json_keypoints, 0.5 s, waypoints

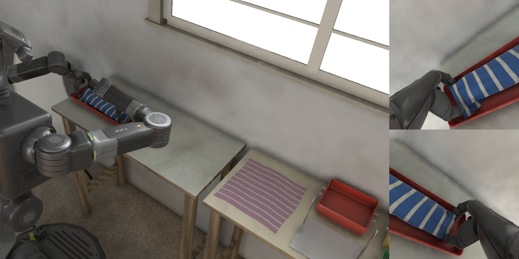R 527 -28 811, 0 -1 -100, 99 -12 0, 42, tips 15 19 125, 24 76 125, 6 75 125, -10 40 66, -21 39 59. L 531 248 815, 0 0 -100, -100 -6 0, 42, tips 15 -18 124, 24 -75 125, 6 -75 125, -10 -41 66, -21 -40 59. Base. Camera -317 -907 1757, 65 41 -64, 58 -81 7
{"right": {"points": [526.2, -27.4, 931.0, 495.8, -24.3, 810.9, 557.4, -31.7, 811.1], "thumb": [15.3, 18.6, 124.7], "index": [23.7, 75.8, 125.3], "middle": [6.5, 75.4, 125.2], "ring": [-9.9, 40.0, 65.9], "little": [-20.9, 39.4, 59.1]}, "left": {"points": [531.6, 247.5, 935.1, 500.2, 246.2, 815.2, 562.5, 249.9, 815.1], "thumb": [14.8, -17.8, 123.9], "index": [23.9, -75.3, 125.4], "middle": [6.1, -75.0, 125.0], "ring": [-9.6, -40.7, 66.2], "little": [-21.0, -39.6, 59.0]}, "base": [0.0, 0.0, 0.000]}

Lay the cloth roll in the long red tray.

{"right": {"points": [527.4, -36.0, 963.5, 496.0, -32.4, 843.7, 557.6, -39.9, 843.4], "index": [23.6, 75.8, 125.3], "middle": [6.5, 75.7, 125.3], "ring": [-9.9, 40.0, 65.8], "little": [-20.8, 39.5, 59.1]}, "left": {"points": [531.5, 255.2, 965.5, 500.0, 253.9, 845.6, 562.4, 257.6, 845.4], "thumb": [14.6, -17.7, 124.3], "index": [23.7, -75.5, 125.5], "middle": [6.1, -75.8, 125.2], "ring": [-9.6, -40.7, 66.4], "little": [-20.8, -39.6, 59.1]}, "base": [0.0, 0.1, 0.000]}
